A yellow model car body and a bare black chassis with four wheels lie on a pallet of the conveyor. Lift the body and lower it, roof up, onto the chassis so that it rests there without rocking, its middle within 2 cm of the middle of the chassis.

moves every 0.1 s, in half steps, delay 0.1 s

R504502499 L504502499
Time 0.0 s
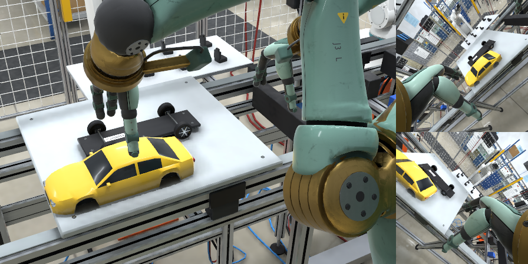C535 R528609438500600500455500589080t513490603i518589604m503589605e592549425 L471592386500600500545500411081t513510603i518411604m503411605e529542381

Lt500501500i500498500
Lt500507497i500492496m500495498
Lt500513493i500486493m500489494
Lt499516489i500482487m500483488
Lt499514489m500487490
Lt499509492i500491492m500491492
Li500495496m500494496
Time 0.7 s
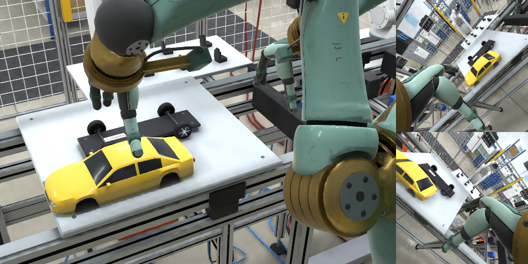C535 R528609438500600500455500589080t513490603i518589604m503589605e592549425 L471592386500600500545500411081t512527593i518395594m503395595e529542381

Lt501502498
Li500499499m500498499
L501506504
L500512514501500501500
L498526530504500501500e500506508
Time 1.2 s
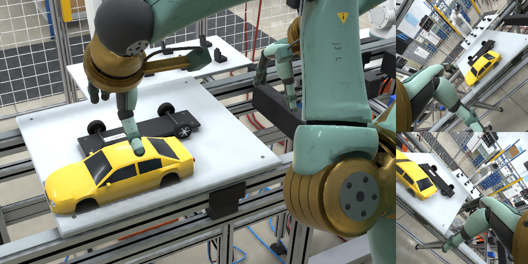C535 R528609437500600500455500589080t513490603i518589604m503589605e592549425 L471593386500600500545500411081t513531589i518390590m503390591e529542381

L497542548507500504500e500506508
L495552564508500506500e497510514
L493556573513500507500e490510513
L493560576515500507500e482506507
L492560578517500509500e472504502
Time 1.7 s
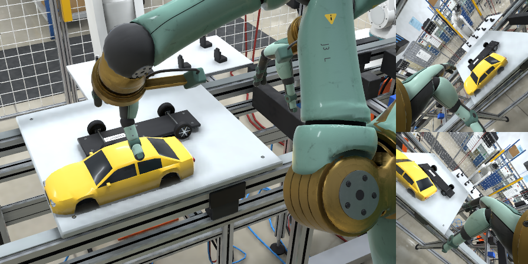C535 R528609438500600500455500589080t513490603i518589604m503589605e592549425 L469604401496600507545507411081t513531589i518390590m503389591e528544384

L492560578517500509500e467512510
L492560575514500509500e463522519
L492560572513500507500e464534526
L494562571511500506500
L494558562508500506500
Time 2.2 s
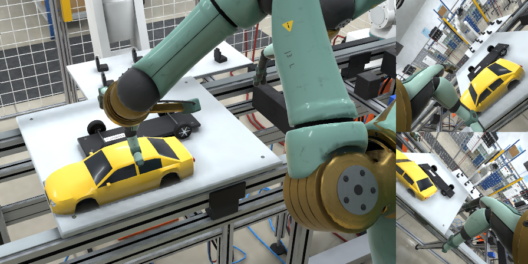C535 R528609437500600500455500589080t513490603i518589604m503589605e592549425 L465620422490598519544521413081t513531589i518390590m503389591e519549388

L495552549
L498542535
L500528520
L503516509
hold
